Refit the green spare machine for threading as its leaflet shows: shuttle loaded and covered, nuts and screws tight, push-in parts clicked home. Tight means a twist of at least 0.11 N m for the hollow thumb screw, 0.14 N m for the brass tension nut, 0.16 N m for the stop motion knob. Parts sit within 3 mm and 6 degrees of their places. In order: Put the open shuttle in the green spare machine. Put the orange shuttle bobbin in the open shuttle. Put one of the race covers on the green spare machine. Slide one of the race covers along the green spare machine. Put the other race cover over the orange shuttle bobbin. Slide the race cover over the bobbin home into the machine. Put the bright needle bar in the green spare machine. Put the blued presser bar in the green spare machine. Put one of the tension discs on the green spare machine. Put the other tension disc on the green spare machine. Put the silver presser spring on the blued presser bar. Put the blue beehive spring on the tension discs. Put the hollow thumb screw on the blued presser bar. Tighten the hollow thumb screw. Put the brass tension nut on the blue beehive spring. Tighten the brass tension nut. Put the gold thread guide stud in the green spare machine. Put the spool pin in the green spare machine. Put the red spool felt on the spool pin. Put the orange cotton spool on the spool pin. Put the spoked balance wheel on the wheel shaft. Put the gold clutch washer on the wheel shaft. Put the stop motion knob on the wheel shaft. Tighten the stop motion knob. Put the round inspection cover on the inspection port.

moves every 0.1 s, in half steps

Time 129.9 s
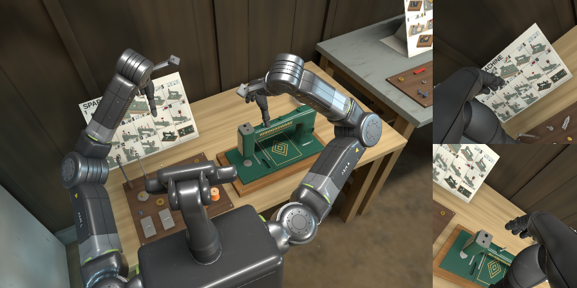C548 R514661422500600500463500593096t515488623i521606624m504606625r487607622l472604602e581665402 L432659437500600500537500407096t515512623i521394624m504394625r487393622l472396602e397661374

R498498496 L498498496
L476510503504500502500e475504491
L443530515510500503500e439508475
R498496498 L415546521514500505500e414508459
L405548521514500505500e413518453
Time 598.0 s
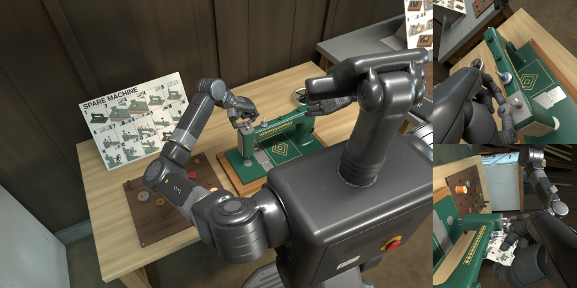C548 R562690449446568549422481440010t515529624i515564625m506543575r490540566l478539559e664677396 L506701448500600500410500457008t518470607i518438608m507456566r490459559l479461553e448675375

L498500498500508500500t500494497r500499498l500499499
L498500498500508500500t499493497m500499498l500499499
L500498496500508500500t499492496i501510495
L500498496500508500500t499490496i502511495m500499499r500499499l500499499
L500498496500508500500t499489495i502512494
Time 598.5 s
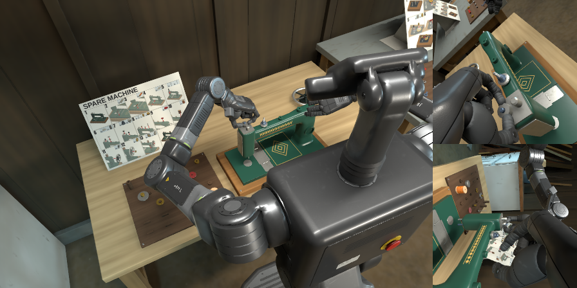C548 R562691449446568549422481440010t515529624i515564625m506543575r490540566l478539559e664677396 L506701448500600500407500464008t519470606i518438608m507455563r490458557l478459551e449674376

L500498496500508500500t499488494i502513493r500499499
L500500496i502513493
L500500496502504500500
hold
L500500496500504500500
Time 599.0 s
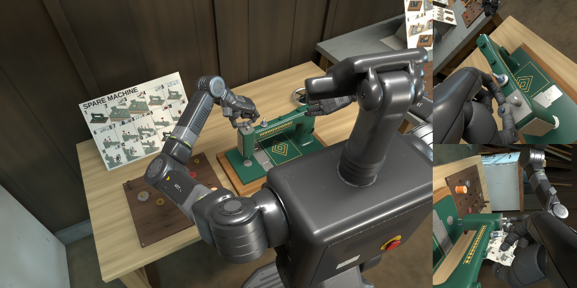C548 R562690449446568549422481440010t515529624i515564625m506543575r490540566l478539559e664677396 L506701448500600500405500468008t519470606i518438608m507455563r490457556l478459551e449674376

hold
L500500496500504500500
hold
L500500496500504500500
L500500496500504500500
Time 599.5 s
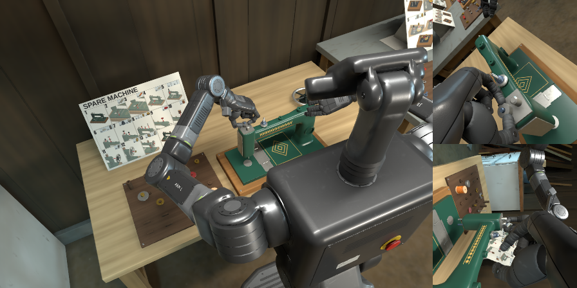C548 R562691449446568549422481440010t515529624i515564625m506543575r490540566l478539559e664677396 L506701448500600500405500470008t520470606i518438608m507455563r490457556l478459551e450674377

L500500496500504500500
L500500496500504500500
hold
L500500496500504500500
hold
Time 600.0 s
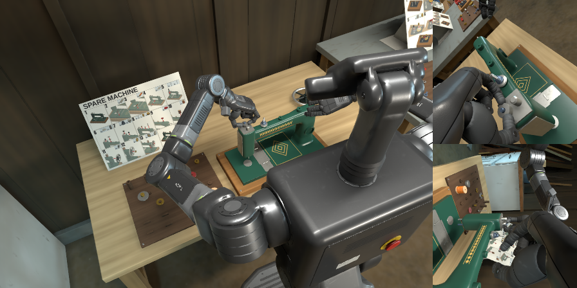C548 R562691449446568549422481440010t515529624i515564625m506543575r490540566l478539559e664677396 L506701448500600500404500473008t520470606i518438608m507455563r490457556l478459551e450673377

L500498496500504500500
L500498496500504500500
L500498496500504500500
L500498496502506500500t497488494i503514492
L500498496502508500500
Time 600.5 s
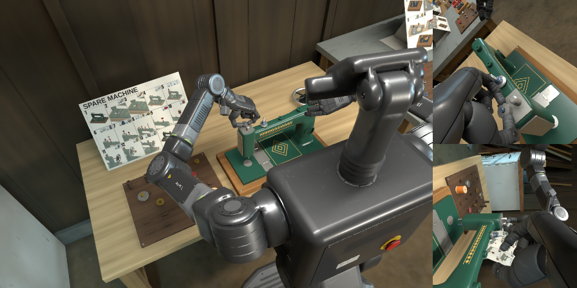C548 R562691449446568549422481440010t515529624i515564625m506543575r490540566l478539559e664677396 L506701448500600500403500476008t520470606i518438608m507455563r490457556l478459551e451673378

L500498496500510500500
L498498496500510500500
L498498498500510500500
L498500498500508500500
L498500498500508500500
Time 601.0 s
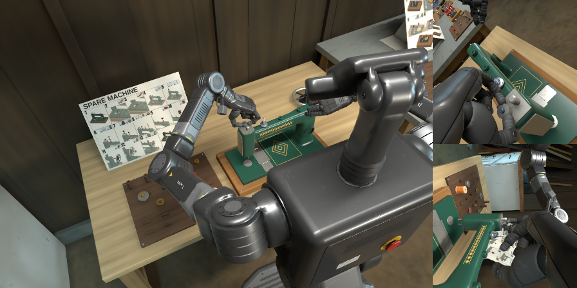C548 R562690449446568549422481440010t515529624i515564625m506543575r490540566l478539559e664677396 L506701448500600500401500483008t520470606i518438608m507455563r490457556l478459551e452672379

L498498498500508500500
L498500498500508500500
hold
hold
L498500498500504500500
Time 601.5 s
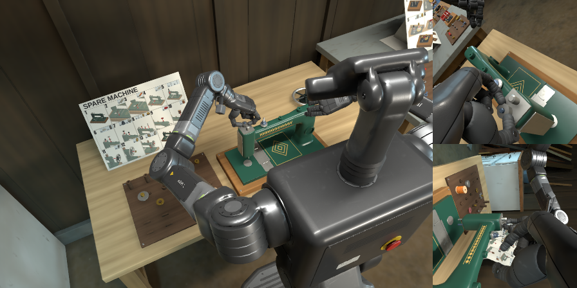C548 R562690449446568549422481440010t515529624i515564625m506543575r490540566l478539559e664677396 L506701448500600500401500488008t520469606i518438608m507455563r490457556l478459551e453672380

hold
L498500498500504500500t496489494
hold
L498500498500504500500
hold
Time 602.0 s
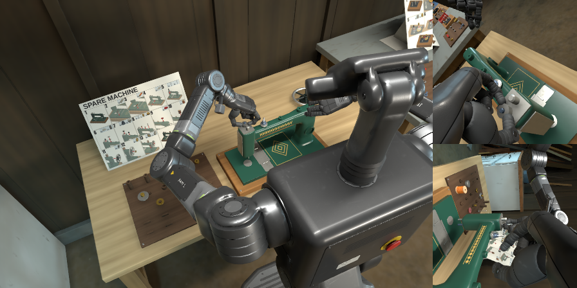C548 R562690449446568549422481440010t515529624i515564625m506543575r490540566l478539559e664677396 L506701448500600500400500491008t520469606i518438608m507455563r490457556l478459551e453672380

L498498498500500500500
hold
hold
hold
hold
hold
hold
hold
hold
hold
hold
hold
hold
hold
hold
hold
Lt495489495
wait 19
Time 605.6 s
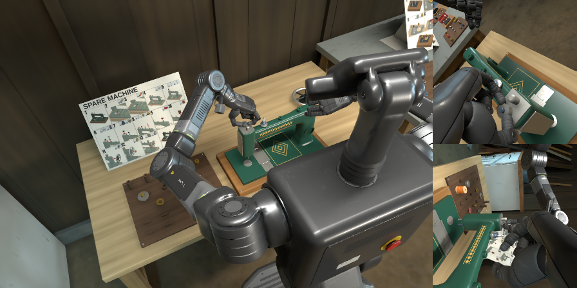C548 R562690449446568549422481440010t515529624i515564625m506543575r490540566l478539559e664677396 L506701448500600500400500490008t518469607i518438608m507455563r490457556l478459551e453672380

L498498498500504500500
L498498498500506500500
L498498498500508500500
L498498498500510500500
hold
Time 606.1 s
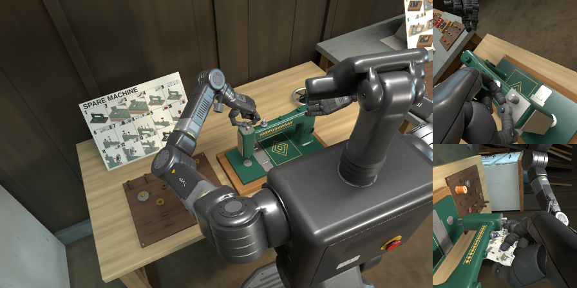C548 R562691449446568549422481440010t515529624i515564625m506543575r490540566l478539559e664677396 L506701448499600499400499496008t518469607i518438608m507455563r490457556l478459551e454671381

hold
Lt497492496i502511494
Lt499497499i501504498
Lt500501500i500499500
Lt500502500
Lt500503501i500498500
Lt500503501i500498500
Lt499506501i499494500m500500502r500501501l500501501
Lt500504500i499494499m500501506r500503503l501503503
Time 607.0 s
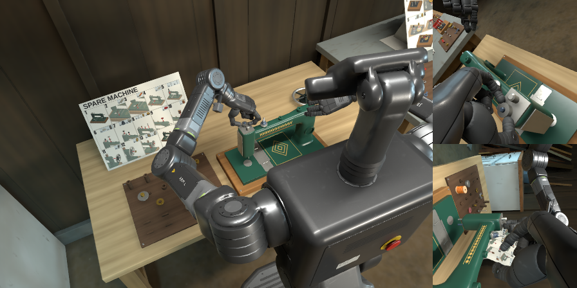C548 R562691449446568549422481440010t515529624i515564625m506543575r490540566l478539559e664677396 L506701448499600499400499496014t518474608i518434609m507455563r490458556l478459551e454671381

Lt499502499i499496499r500502506l501502505
Li500499499m500500506r500501504
Lm500500506r500500503l500500503
Li500501500r500500502
Lr500500502l500500502
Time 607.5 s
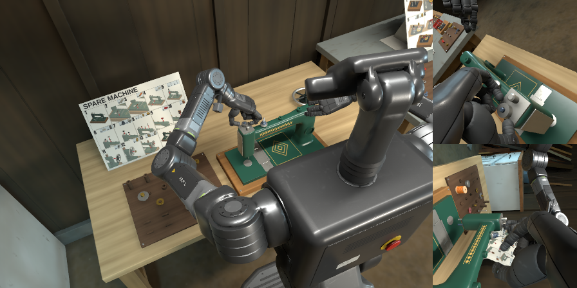C548 R562691449446568549422481440010t515529624i515564625m506543575r490540566l478539559e664677396 L506701448499600499400499497017t517476607i517430608m507456573r490460562l479461556e454671381

Lr500500502
Lm500500501r500500502l500500502
L500496496r500500502l500500502
L500484496r500500502
L498470496
L498462498
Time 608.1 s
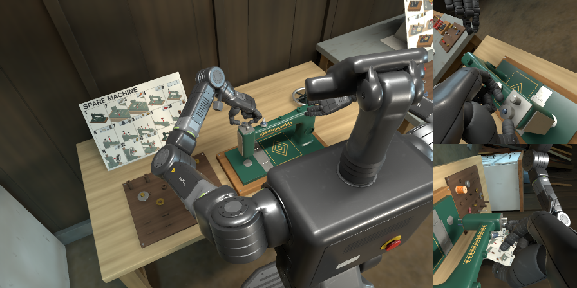C548 R562691449446568549422481440010t515529624i515564625m506543575r490540566l478539559e664677396 L506699448499600499400499497017t517476607i517431608m506456574r490460566l479461559e454670382

L496462498502498500500
L482476497502488498500
L462490498500476498500
L450498497500470498500
L450496497500468500500
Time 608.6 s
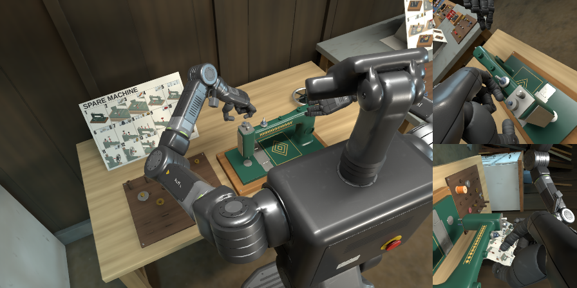C548 R562691449446568549422481440010t515529624i515564625m506543575r490540566l478539559e664677396 L500694448500600500401500483017t517476607i517431608m506456574r490460566l479461559e449669378

L452498497500468500500
L452504499500468500500
L446532505500468500500
L436560508500468500500
L430576508500466500500
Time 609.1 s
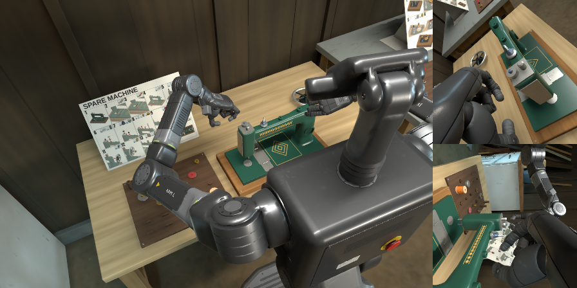C548 R562690449446568549422481440010t515529624i515564625m506543575r490540566l478539559e664677396 L486700449500600500411500455017t517476607i517431608m506456574r490460566l479461559e442673370

L430578508502466500500
L430578508502466500500
L428580508502466500500e486522465
L428578508500466500500
L432576510500468500500
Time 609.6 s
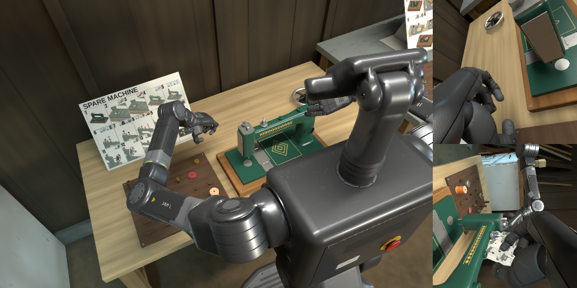C548 R562690449446568549422481440010t515529624i515564625m506543575r490540566l478539559e664677396 L470719452501600500426501433017t517476607i517431608m506456574r490460566l479461559e438680361

L450572509502476502500
L468568508502488502500
L478566505500494500500
L480562505500494500500
L478562505502492502500
